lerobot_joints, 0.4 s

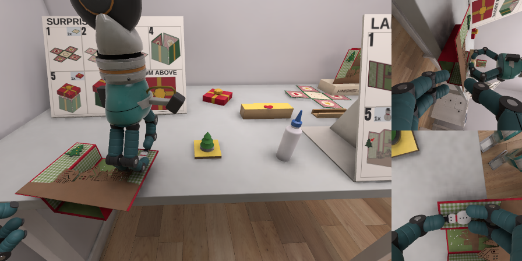R joints 112 29 -121 92 112 -46 -77, 439 -40 43, -1 1 -100, -85 53 1, 27, tips 0 -24 129, 12 19 131, -12 22 132. L joints 1 26 -1 108 93 -64 109, 382 140 48, 36 -90 -26, 10 -25 96, 20, tips 0 19 146, 12 -18 146, -12 -18 147. Torso joints 484. Base. Head -24 34. Camera 189 -36 258, 76 -34 -56, -41 -91 0
{"right_j1.pos": 112.0, "right_j2.pos": 29.2, "right_j3.pos": -120.7, "right_j4.pos": 92.0, "right_j5.pos": 111.8, "right_j6.pos": -46.2, "right_j7.pos": -77.2, "right_grip.pos": 22, "right_thumb_x.pos": 0.0, "right_thumb_y.pos": -23.8, "right_thumb_z.pos": 129.1, "right_index_x.pos": 11.5, "right_index_y.pos": 19.4, "right_index_z.pos": 131.1, "right_middle_x.pos": -11.5, "right_middle_y.pos": 21.9, "right_middle_z.pos": 131.5, "left_j1.pos": 1.1, "left_j2.pos": 25.6, "left_j3.pos": -0.5, "left_j4.pos": 108.3, "left_j5.pos": 93.3, "left_j6.pos": -63.9, "left_j7.pos": 108.9, "left_grip.pos": 16, "left_thumb_x.pos": 0.0, "left_thumb_y.pos": 18.9, "left_thumb_z.pos": 145.6, "left_index_x.pos": 11.5, "left_index_y.pos": -18.0, "left_index_z.pos": 146.3, "left_middle_x.pos": -11.5, "left_middle_y.pos": -17.8, "left_middle_z.pos": 146.9, "t1.pos": 483.9, "forward.pos": 0.0, "left.pos": 0.0, "turn_left.pos": 0.0, "pan.pos": -24.0, "tilt.pos": 34.1}

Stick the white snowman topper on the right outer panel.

{"right_j1.pos": 111.7, "right_j2.pos": 29.0, "right_j3.pos": -120.8, "right_j4.pos": 91.8, "right_j5.pos": 111.6, "right_j6.pos": -46.1, "right_j7.pos": -77.1, "right_grip.pos": 10, "right_thumb_x.pos": 0.0, "right_thumb_y.pos": -21.8, "right_thumb_z.pos": 129.1, "right_index_x.pos": 11.5, "right_index_y.pos": 18.2, "right_index_z.pos": 130.7, "right_middle_x.pos": -11.5, "right_middle_y.pos": 18.0, "right_middle_z.pos": 129.7, "left_j1.pos": 1.1, "left_j2.pos": 25.6, "left_j3.pos": -0.5, "left_j4.pos": 108.3, "left_j5.pos": 93.3, "left_j6.pos": -63.9, "left_j7.pos": 108.9, "left_grip.pos": 16, "left_thumb_x.pos": 0.0, "left_thumb_y.pos": 19.1, "left_thumb_z.pos": 145.6, "left_index_x.pos": 11.5, "left_index_y.pos": -18.1, "left_index_z.pos": 146.3, "left_middle_x.pos": -11.5, "left_middle_y.pos": -18.0, "left_middle_z.pos": 146.9, "t1.pos": 483.9, "forward.pos": -0.2, "left.pos": 0.1, "turn_left.pos": 0.0, "pan.pos": -24.0, "tilt.pos": 34.1}
